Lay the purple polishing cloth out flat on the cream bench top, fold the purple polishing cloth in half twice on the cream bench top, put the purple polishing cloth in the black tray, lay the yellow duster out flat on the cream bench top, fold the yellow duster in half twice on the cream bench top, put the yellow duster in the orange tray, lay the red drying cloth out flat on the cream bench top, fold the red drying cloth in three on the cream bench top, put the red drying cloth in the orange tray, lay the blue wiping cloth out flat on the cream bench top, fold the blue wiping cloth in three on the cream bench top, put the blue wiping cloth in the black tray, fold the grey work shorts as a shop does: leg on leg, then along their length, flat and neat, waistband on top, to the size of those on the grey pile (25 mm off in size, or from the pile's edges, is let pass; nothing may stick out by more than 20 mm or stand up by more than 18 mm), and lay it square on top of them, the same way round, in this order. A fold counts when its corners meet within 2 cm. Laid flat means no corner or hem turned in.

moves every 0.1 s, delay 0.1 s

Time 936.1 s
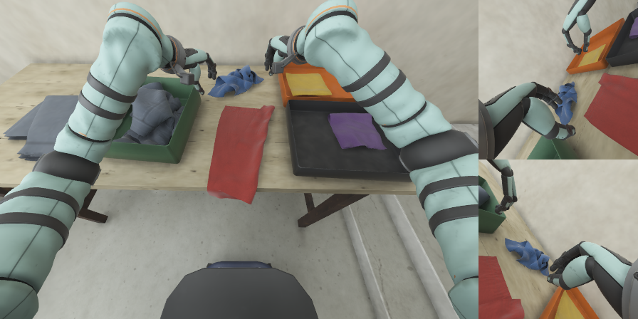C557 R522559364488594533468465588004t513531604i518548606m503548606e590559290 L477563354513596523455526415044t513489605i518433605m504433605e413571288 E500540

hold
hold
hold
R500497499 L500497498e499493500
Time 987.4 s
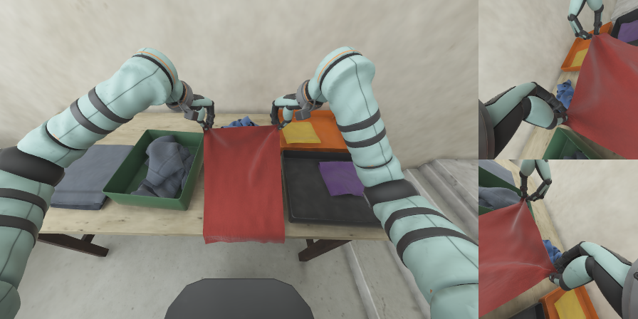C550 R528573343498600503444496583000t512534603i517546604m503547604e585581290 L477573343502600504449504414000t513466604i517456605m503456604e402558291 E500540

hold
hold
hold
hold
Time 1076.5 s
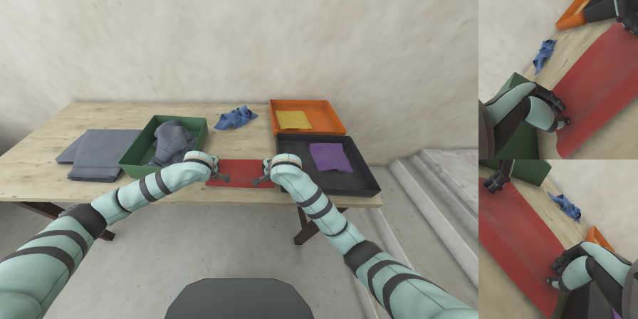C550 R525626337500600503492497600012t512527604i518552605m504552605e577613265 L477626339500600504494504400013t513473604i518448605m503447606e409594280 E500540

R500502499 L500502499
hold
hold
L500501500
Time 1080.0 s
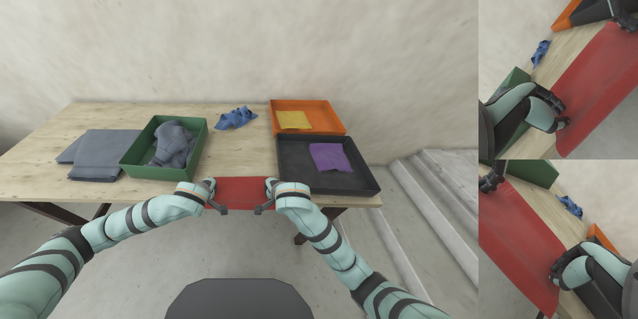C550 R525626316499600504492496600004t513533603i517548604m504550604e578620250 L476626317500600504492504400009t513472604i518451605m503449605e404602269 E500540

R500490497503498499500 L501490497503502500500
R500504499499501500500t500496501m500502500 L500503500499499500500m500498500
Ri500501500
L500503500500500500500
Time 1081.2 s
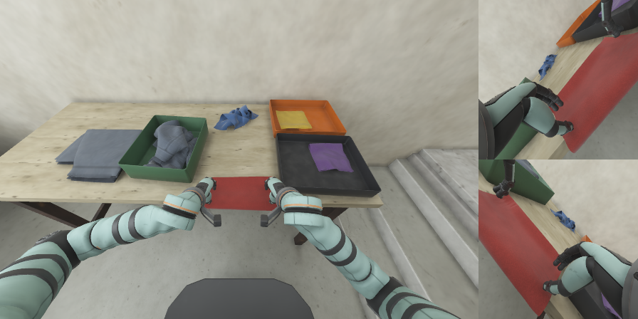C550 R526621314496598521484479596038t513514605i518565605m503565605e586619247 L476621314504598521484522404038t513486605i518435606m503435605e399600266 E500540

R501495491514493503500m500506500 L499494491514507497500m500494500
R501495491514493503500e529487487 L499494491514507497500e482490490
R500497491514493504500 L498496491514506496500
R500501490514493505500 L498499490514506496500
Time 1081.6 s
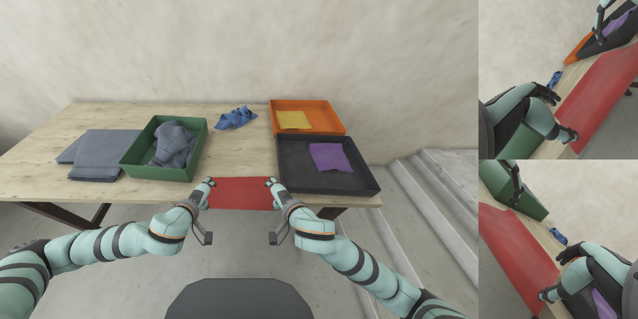C550 R525618311488591541475458587061t513503605i518576605m503576605e599614241 L476617311512591541476542413061t513497605i518424606m503424605e391597261 E500540

R500505490515494505500 L500505489514506495500
R500509489514494505500 L501510488514506494500
R500512489514494506500 L500512488514506494500
R500513490514494506500e503498469 L499513489514506495500e493500484
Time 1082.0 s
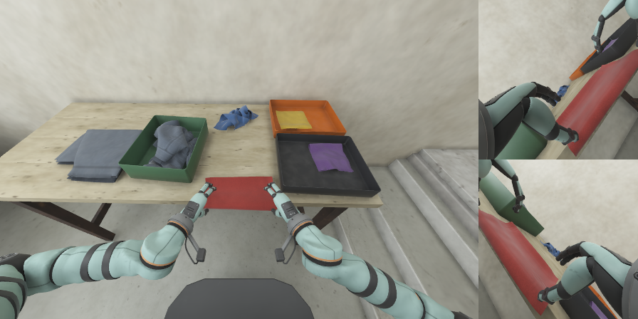C550 R525619308478579557471439573061t513502605i518576605m503576605e607610231 L476618307522579557472562426061t513497605i518424606m503424605e386596252 E500540

R500515491512495505500 L500515491512505495500
R500517494509496504500 L501516494509504496500
R500519500505497502500 L500517499505503498500
R500518505502499501500 L499516505502501499500
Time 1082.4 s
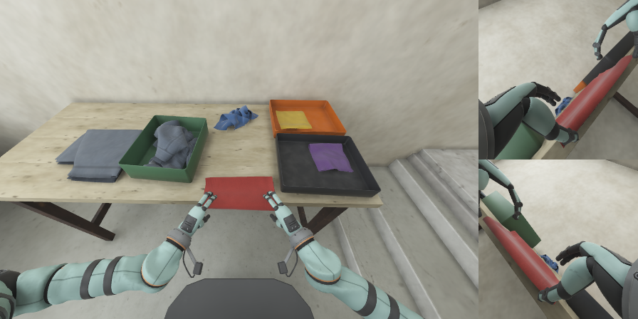C550 R525624304467566568471425559061t513502605i518576605m503576605e606611217 L477623304532566568472575441061t513497605i518424606m503424605e384597246 E500540

R500511511e495504506 L499510511
R501503515 L500504515
R501500516 L500501516
R500500516 L500499515
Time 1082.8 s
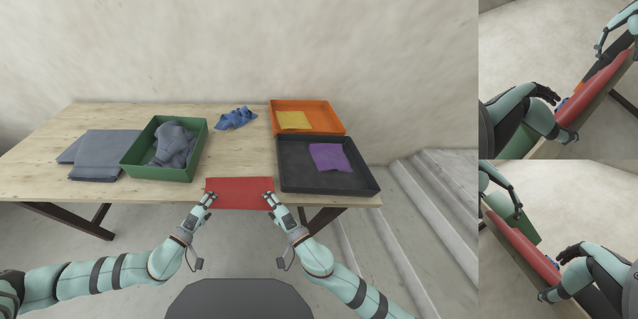C550 R525628309466564569471423557061t513502605i518576605m503576605e603613219 L476627308533564569472577442061t513497605i518424606m503424605e385598247 E500540

R500497510 L500496510e500496510
R500494503 L500494504
R500494500 L500495500
R500495500 L501496500
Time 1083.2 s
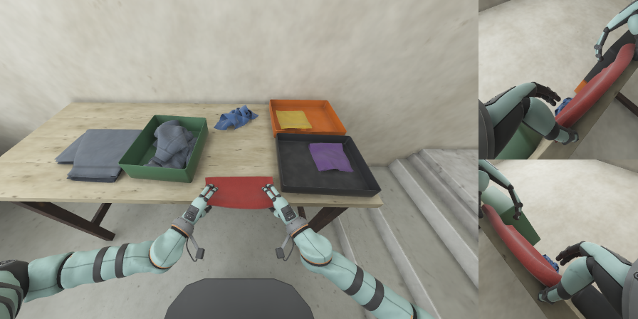C550 R525626313466564569471423557061t513502605i518576605m503576605e604613224 L476625312533564569472576442061t513497605i518424606m503424605e385596251 E500540

hold
hold
hold
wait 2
R500503500
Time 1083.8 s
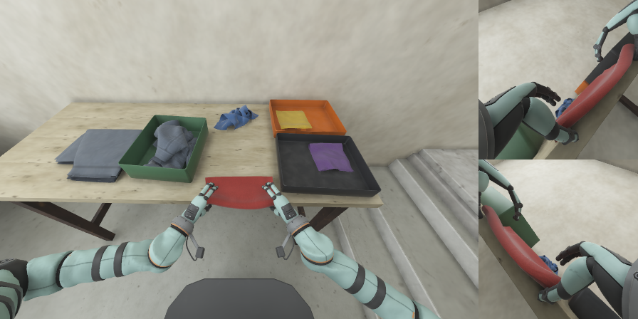C550 R525624314466564569471423557061t513502605i518576605m503576605e605612225 L477624313533564569472577442061t513497605i518424606m503424605e385596251 E500540

L500503499
hold
hold
hold
R501504497t500504500i500494500m500494500 L499504498t500495500i500504500m500506500
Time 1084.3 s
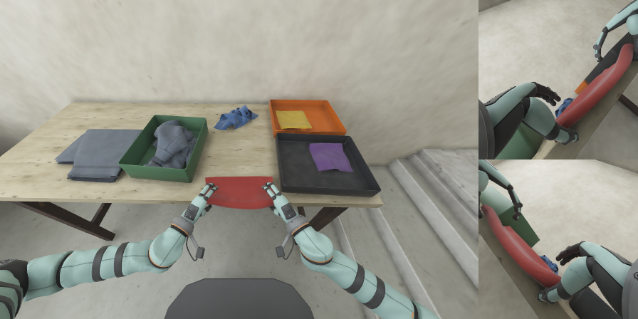C550 R525625314466564569471423557061t513502605i518576605m503576605e604612225 L476624313533564569472577442061t513497605i518424606m503424605e385596251 E500540

R502507496t500509500i500489500m500489500 L499507497t500490500i500510500m500511500
R501508496t500510500i500488500m500488500 L499508497t500489500i500511500m500512500
R501507496t500510500i500488500m500488500 L498509497t500490500i500511500m500512500
R501508495t500510500i500495500m500495500 L498509496t500490500i500510500m500505500
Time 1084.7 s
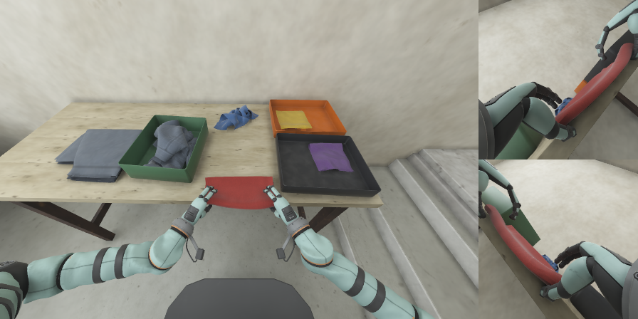C550 R525626313466564569471423557045t513509605i518567605m503567605e604613223 L476626312533564569472577442044t513489605i518432606m503433605e385597250 E500540

R501508495t500508500i500495500m500495500 L499508496t500496500i500506500m500505500
R501508495t500502499i500496499 L499508496501500501500t500497500i500504500
R502508496499501499500t500501500i500498500 L499508497t500498499i500503499
Rt500502500i500499500 L500505498t500492498i500507498m500503499
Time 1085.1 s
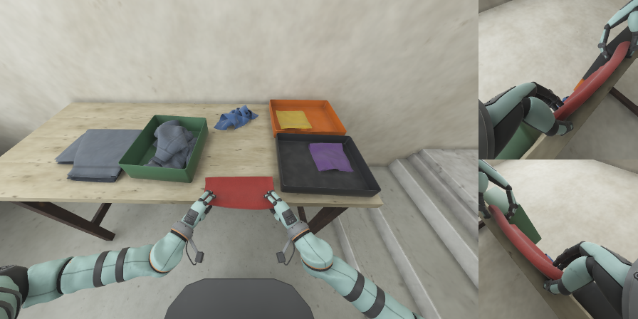C550 R525629311466564569471423557028t513519605i517559605m503559605e602614219 L475629311533564569472577443028t513482605i518441606m503441605e385598248 E500540

R500503499500500500500t500507499i500497500m500498499 Lt501488497i500509498m500504499
Rt501512497i500493498m500496498 L500502499t501489498m500504499
Ri500493499m500496499 Lt500494498
Rt500504499i500497499m500498500 Lt500498500
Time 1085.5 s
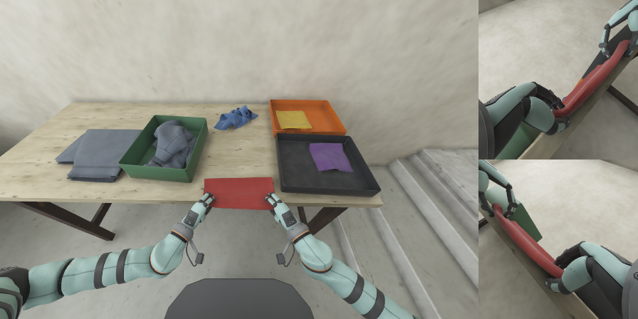C550 R526630310467565568471424558018t513525604i517555605m504557604e602614218 L475630310533564569471577443015t513473603i518447604m503445604e385598248 E500540

R501501499t500503499i500497499m500498500 L499502499t500495499i499506499m500502500
R501500498t500504499i500496499m500498500e503498500 L499501497t500494499i499507499m500503500
R501499497t500505499m500497499 L499499496t501493498i500508498
R501499496501500500500i500497500 L498499496499500499500t501493498m500503499
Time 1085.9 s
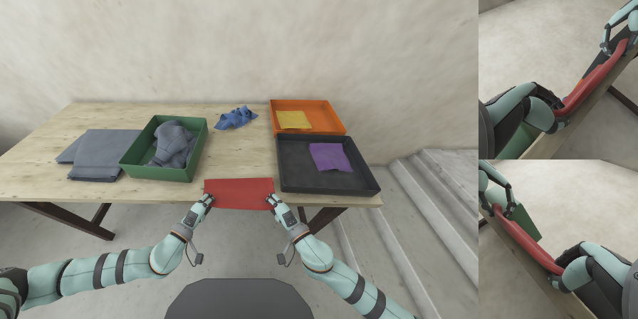C550 R526630310467565568471424558009t514531602i517550603m504554604e603613218 L475629310533564569471577443013t513472603i517447605m503446605e385598248 E500540

R502499496t500503500m500498500 L498499496t500493498i500508498m500503499
R502499497t500503499i500496499m500498500 L499498496
R501499498t500504499m500498500 L499499497i499507498
Ri500496499m500498500 L499500499t500493498i499507498m500502500
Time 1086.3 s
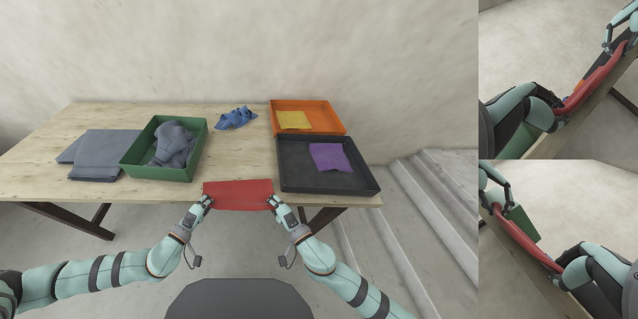C550 R527629309467564569471423558004t514533602i518549604m504551604e603613217 L475628308534564569472577442008t513470603i518450605m503449604e384597247 E500540

Rm500498500
Rt500504499i499495499m500498500 Li500508498
Lt501493498m500502500
Rm500497499 Lt501492498
Rt500505498i500494498 Li499508497m500502499
Lt500491497m500503499
Li499509497
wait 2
R500497501 L500497500e499496505
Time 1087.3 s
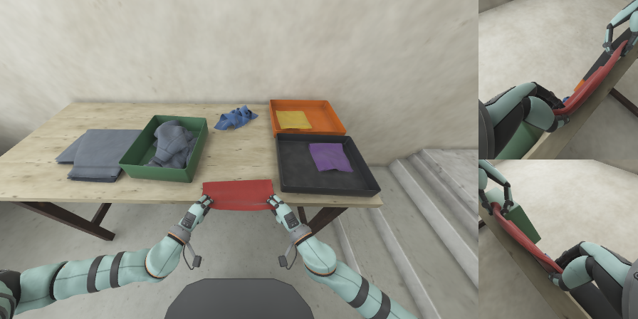C550 R527628309467564569471423558003t514533602i518548604m503550604e604613217 L474628308534564569472577442006t514470603i518451605m503451604e384597247 E500540

R499491503 L501492502
R499485505498500500500 L501487504500500501500
R498480507497500500500 L501483507499500502500
R499480511496501498500t500505499 L501481510496500502500
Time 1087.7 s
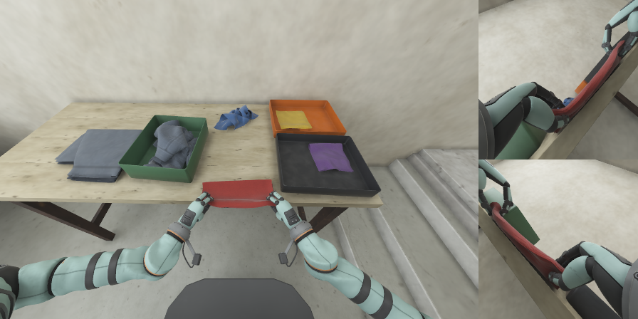C550 R526624310467565568471424559002t514534602i518548604m503549604e606611222 L475624309533565569472576442006t513470603i518451605m503452604e383595249 E500540

R500480513495501497500e512487536 L501480511495499502500
R499481513495501497500 L501480511495499503500
R499481513495501498500t500506498m500497499 L501479513495499503500
R500481513494501498500 L501480513495499502500e501484521
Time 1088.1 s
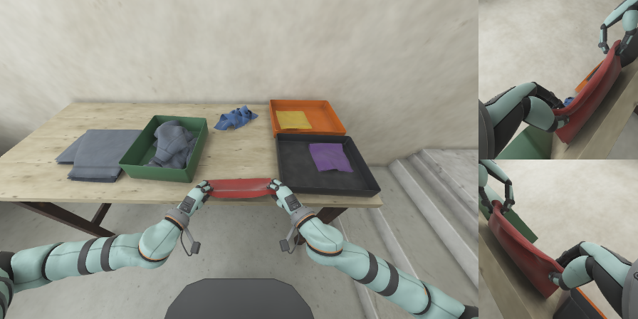C550 R526615316470571564470430564002t514534603i518548604m503549604e610606236 L475615314530570564469571437006t513471603i518452605m503452604e382590255 E500540

R500481513494501497500 L501481513495499502500
R500481513495501497500 L501481514494498503500
R499481513495501498500 L500481515494498503500
R499480514495501498500e498486531 L500480514495499503500
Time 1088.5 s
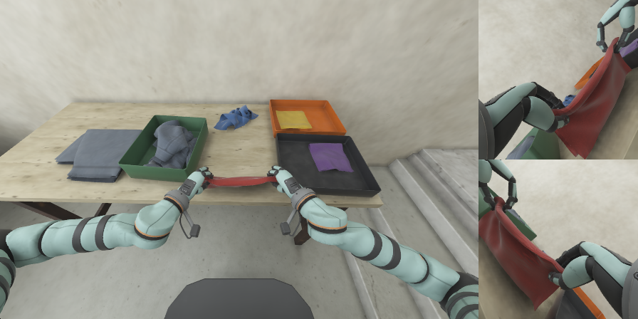C550 R526606322474577558468437570002t514534603i518548604m503548604e611602249 L475606320526577559468564430006t513471604i518452605m503452604e383584263 E500540

R500481514495502498500 L500479514495499502500
R501480511495501498500 L500479512496499502500
R501478508496500498500 L500479510497499502500e502478514
R500477506497501498500 L501478508497499501500
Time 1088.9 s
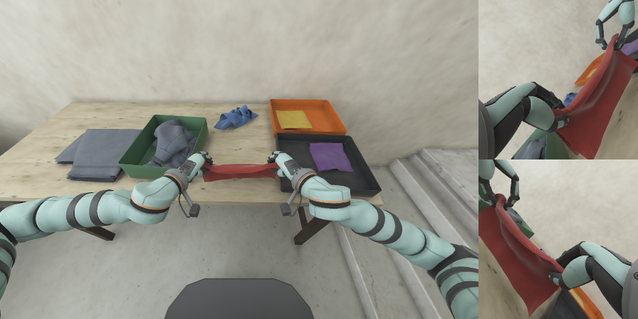C550 R526597327477582552467443576002t514534603i518548604m503548604e610595261 L475597327522582553467558425006t513471604i518452605m503452604e384576271 E500540

R500476506498501499500 L501478506497500501500
R500477507498500499500 L500478506497500501500
R501477508497500499500 L500477507498499501500
R501477508497501499500 L500478507498499501500
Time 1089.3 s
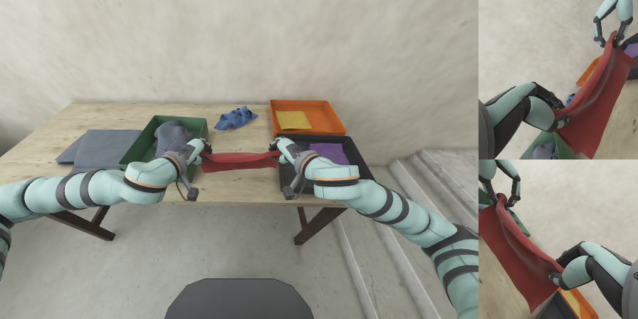C550 R526587331480585549467447578002t514534603i518548604m503548604e609589270 L475587330520585549467553422006t513471604i518452605m503452604e385567276 E500540

R500477507498501499500e498479519 L500477507497500501500
R500477506498500499500 L500476506497500501500
R500478506497500499500 L500477505498500501500
R499481505 L500481504498500501500e502480506
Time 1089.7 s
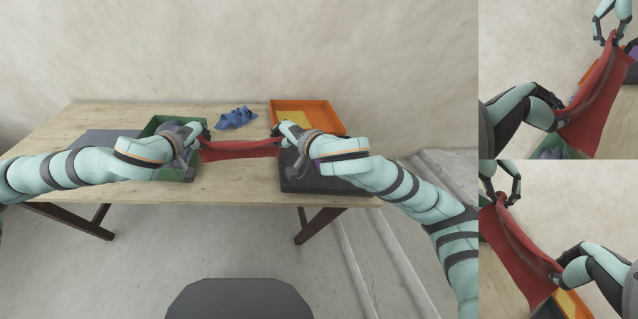C550 R526577334481587545466451581002t514534603i518548604m503548604e608580277 L475576334519587546467549420006t513471604i518452605m503452604e386559280 E500540

R499487503499501499500 L500487503
R500494501 L500493501
hold
hold
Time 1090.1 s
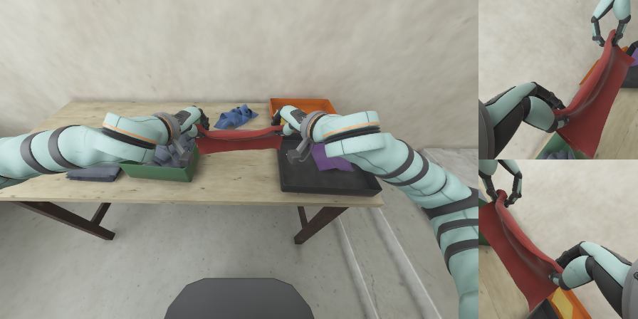C550 R526570336483589543467454582002t514534603i518548604m503548604e607574281 L475569335518588544466548419006t513471604i518452605m503452604e387552281 E500540

hold
hold
hold
hold
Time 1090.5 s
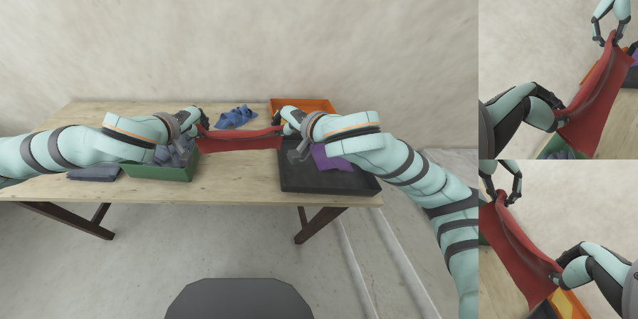C550 R526570336483589543467454582002t514534603i518548604m503548604e607574281 L475569335518588544466548419006t513471604i518452605m503452604e387552281 E500540

R500500499
hold
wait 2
B503497500
B511490500
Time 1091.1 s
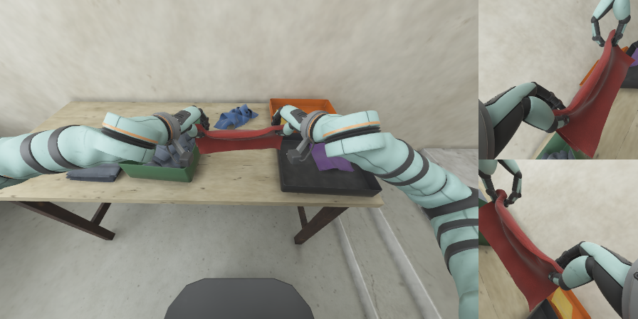C550 R526570336483589543467454582002t514534603i518548604m503548604e607574282 L475569335518588544466548419006t513471604i518452605m503452604e387552281 E500540

B521482500
L504503503499500501500 B531474500
B538467500
L502501502 B543463500
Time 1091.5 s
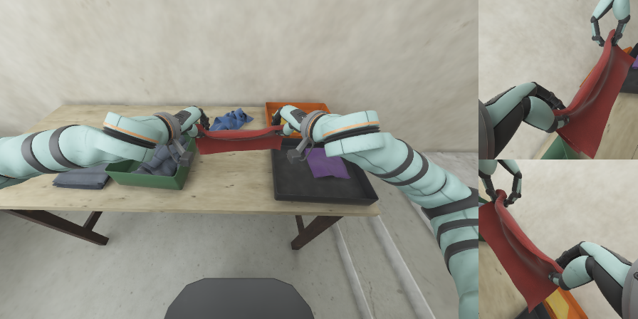C550 R526570336483589543467454582002t514534603i518548604m503548604e605575280 L476569335518588544466547419006t513471604i518452605m503452604e385552279 E500540

B544461500
B543462500
B540465500
B535470500
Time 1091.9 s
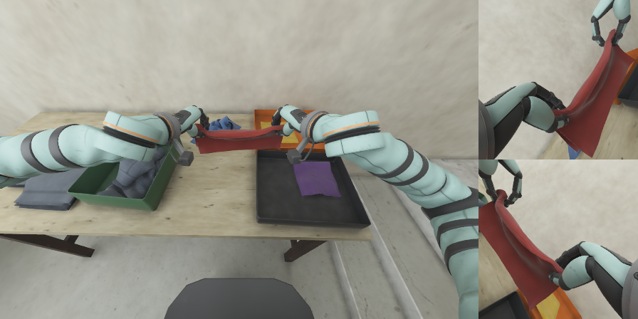C550 R526570336483589543467454582002t514534603i518548604m503548604e604574279 L475569335518588544466547419006t513471604i518452605m503452604e384552278 E500540

B526478500
B515487500
hold
hold
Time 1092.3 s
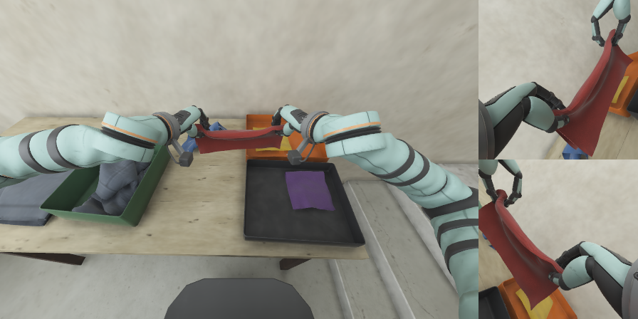C550 R526570335482589543467454582002t514534603i518548604m503548604e606574280 L475569334517588543466547418006t513471604i518452605m503452604e385552279 E500540

hold
hold
hold
hold
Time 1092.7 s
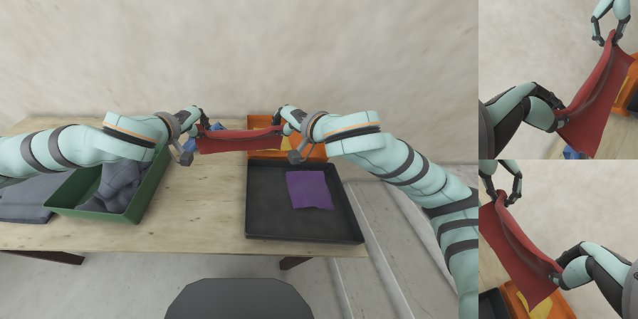C550 R526570336483589543467454582002t514534603i518548604m503548604e607574282 L475569335518588544466547419006t513471604i518452605m503452604e387552281 E500540

hold
hold
R500502499 L500502499
R500510501e500507503 L500510501e502518503
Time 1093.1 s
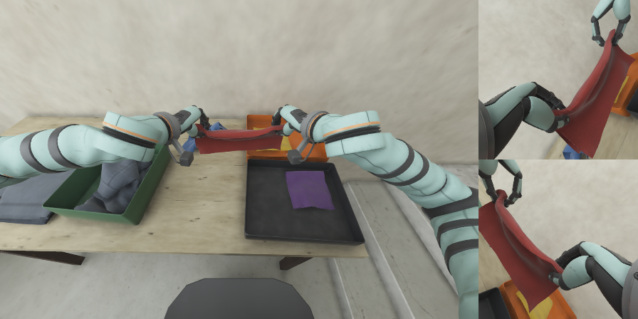C550 R526570336483589543467453582002t514534603i518548604m503548604e607575282 L475570335518588544466547419006t513471604i518452605m503452604e387552281 E500540

R500519501499500500500e501516506 L500519501499500500500e502535507
R500525501e501523508 L500525501e503542509
R500526501e502524507 L500526501e503542508
R500523499e502521508 L500523499e502536508
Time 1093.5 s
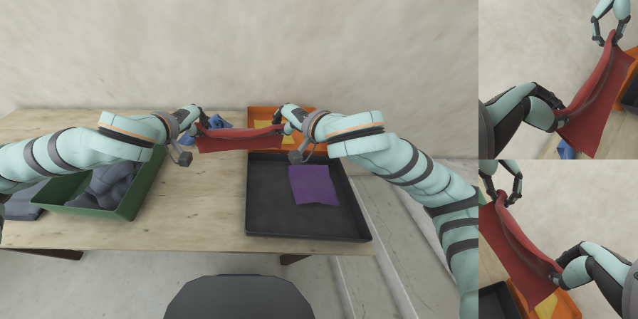C552 R526570332483589542467455583002t514534603i518548604m503548604e607573279 L475570331518589543466546418006t513471604i518452605m503452604e388556279 E500540

R500519497e502519509 L500520497e502532509
R500514497e503514511 L500514497e502527511
R500506497501500500500e503506512 L500506497501500500500e502518511
R500500498 L500500498
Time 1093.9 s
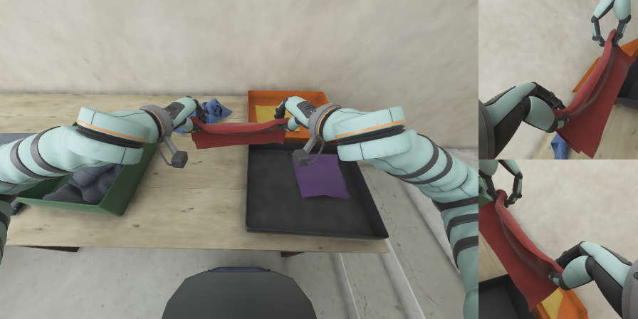C555 R526566325483589543467454582002t514534603i518548604m503548604e608570276 L475566324518589543466546418006t513471604i518452605m503452604e388559276 E500540

R500498498 L500498498
hold
hold
hold
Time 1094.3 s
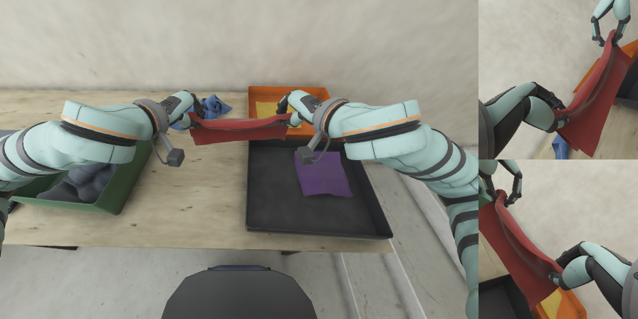C556 R526564324483588543467453582002t514534603i518548604m503548604e609568277 L475563323518588544466547419006t513471604i518452605m503452604e388559277 E500540

hold
hold
hold
hold
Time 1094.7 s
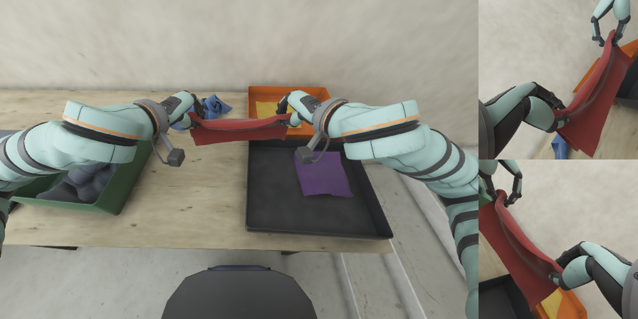C556 R526564324483589543467454582002t514534603i518548604m503548604e609568277 L475564323518588543466547418006t513471604i518452605m503452604e389559276 E500540

hold
hold
hold
hold
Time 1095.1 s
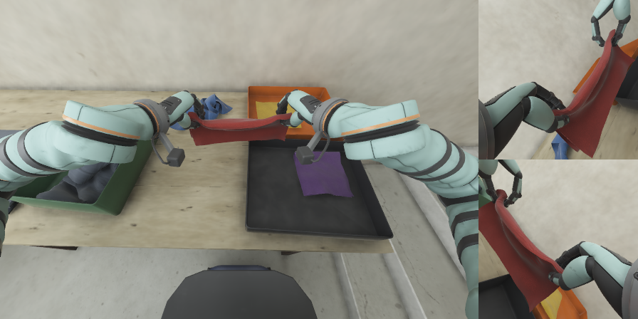C556 R526564324483589543467454582002t514534603i518548604m503548604e609568277 L475564323518588543466547418006t513471604i518452605m503452604e389559276 E500540

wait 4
R505501505 L504501505
R510501512 L509500512
R515501519 L515500519
R519501524 L518500525
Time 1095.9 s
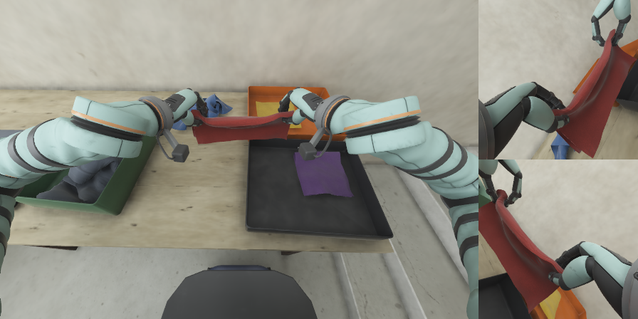C556 R528564327483589543467454582002t514534603i518548604m503548604e610568276 L477564326518588543466547418006t513471604i518452605m503452604e391560279 E500540

R520501526 L520501527
R520501526 L521501527
R521500525501501500500 L521501526501499500500
R521500525 L521500527
